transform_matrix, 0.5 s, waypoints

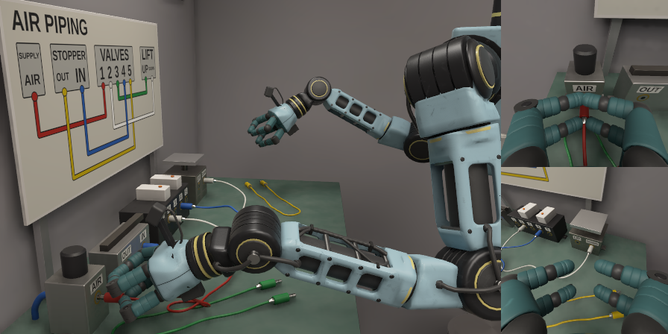R 624 12 153, 48 66 -57, 81 -59 0, 22, tips 19 -19 109, 19 19 109, -19 19 109, -19 -19 109. L 382 592 58, 77 49 -41, 54 -84 0, 0, tips 19 3 109, 19 -6 110, -19 -10 110, -19 9 110. Base. Camera -128 888 380, 63 -73 -25, -76 -65 0
right matrix: 0.336 0.808 0.483 0.624 0.466 -0.589 0.661 0.012 0.819 0.003 -0.574 0.153; gripper: 0.022; thumb: 0.019 -0.019 0.109; index: 0.019 0.019 0.109; middle: -0.019 0.019 0.109; ring: -0.019 -0.019 0.109
left matrix: 0.343 0.541 0.768 0.382 0.222 -0.841 0.493 0.592 0.913 0.001 -0.408 0.058; gripper: 0.000; thumb: 0.019 0.003 0.109; index: 0.019 -0.006 0.110; middle: -0.019 -0.010 0.110; ring: -0.019 0.009 0.110
base: 0.000 0.000 0.000

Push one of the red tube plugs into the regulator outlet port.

right matrix: 0.336 0.808 0.483 0.624 0.466 -0.589 0.661 0.012 0.819 0.004 -0.574 0.153; middle: -0.019 0.020 0.109
left matrix: 0.343 0.541 0.768 0.394 0.222 -0.841 0.494 0.599 0.913 0.001 -0.408 0.056; thumb: 0.019 -0.009 0.098; index: 0.019 0.014 0.091; middle: -0.019 0.011 0.091; ring: -0.019 -0.011 0.090
